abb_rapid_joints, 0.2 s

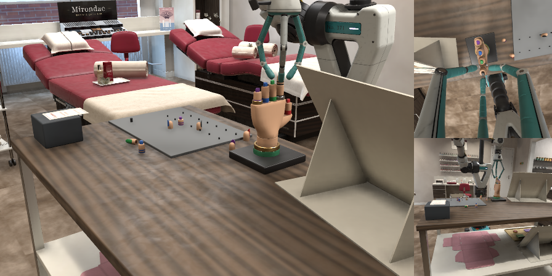R joints 141 20 -112 106 -51 77 28, 392 42 1073, 2 1 -100, -71 -70 -2, 33, tips 0 -23 199, 20 12 199, -20 12 200. Torso joints 280. Base. Camera 1196 757 1285, -59 -74 -33, -78 63 -2
MoveAbsJ [140.7,20.0,-111.6,105.8,-50.8,77.0,28.4], vmax, fine, tool0;
g_MoveTo 33.3;
Set_thumb [0.0,-23.0,199.3];
Set_index [19.8,11.6,199.1];
Set_middle [-20.1,11.7,199.5];
Set_torso [279.8];
Set_base [0.0,0.0,0.0];

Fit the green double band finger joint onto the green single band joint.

MoveAbsJ [141.0,20.1,-111.2,105.3,-50.4,77.8,28.1], vmax, fine, tool0;
g_MoveTo 33.5;
Set_thumb [0.0,-22.6,199.5];
Set_index [19.5,11.2,199.5];
Set_middle [-20.2,11.3,199.6];
Set_base [0.1,0.1,0.0];
